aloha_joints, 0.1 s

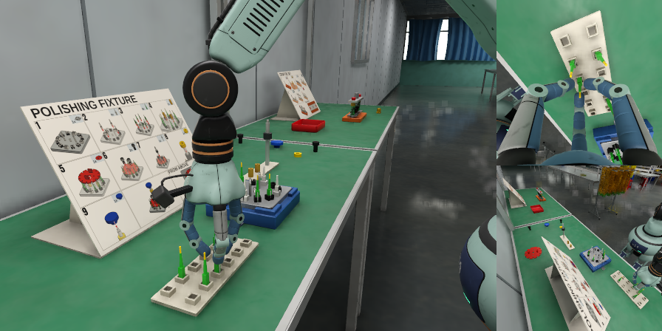R joints -24 31 104 -6 36 79, 430 202 56, 0 0 -100, 64 -77 0, 17, tips 0 -17 147, 15 8 146, -15 9 147. Torso joints 255. Base. Camera 174 649 347, 39 -88 -29, -91 -41 0
[-0.419, 0.546, 1.821, -0.108, 0.633, 1.374, 0.12, 0.000, -0.017, 0.147, 0.015, 0.008, 0.146, -0.015, 0.009, 0.147, 0.255, 0.000, 0.000, 0.000]

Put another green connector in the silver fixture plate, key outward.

[-0.414, 0.555, 1.827, -0.108, 0.618, 1.369, 0.09, 0.000, -0.013, 0.147, 0.011, 0.006, 0.147, -0.011, 0.007, 0.147, 0.255, 0.000, 0.000, 0.000]
